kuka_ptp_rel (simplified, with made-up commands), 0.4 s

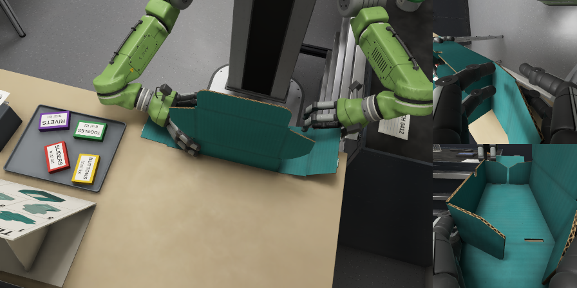R joints 16 3 40 34 117 -128 25, 495 -74 27, -2 96 -26, 100 4 5, 126, tips 19 -66 149, 18 85 139, -18 84 141, -18 -69 148. L joints 27 -26 67 55 97 -140 -47, 430 191 30, 7 -69 -72, -7 71 -70, 31, tips 19 26 145, 18 -20 144, -18 -20 144, -18 23 144. Torso joints 704. Base. Camera 965 71 841, -45 -11 -88, -27 96 2

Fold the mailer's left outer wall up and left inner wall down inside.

R: PTP_REL {A1 -0.03, A2 0.04, A3 -0.03, A4 -0.01, A5 -0.04, A6 0.06, A7 -0.01}
R: GRIP(119.6)
R: SET_thumb({thumb_x 0.0, thumb_y 0.9, thumb_z 0.1})
R: SET_ring({ring_x 0.0, ring_y 1.4, ring_z -0.8})
L: PTP_REL {A1 -7.03, A2 -4.88, A3 8.02, A4 2.62, A5 1.03, A6 -1.32, A7 8.34}
L: GRIP(50.5)
L: SET_thumb({thumb_x 0.0, thumb_y 5.3, thumb_z 1.8})
L: SET_index({index_x 0.0, index_y -10.0, index_z 2.5})
L: SET_middle({middle_x 0.0, middle_y -9.9, middle_z 2.7})
L: SET_ring({ring_x 0.0, ring_y 13.0, ring_z 2.7})
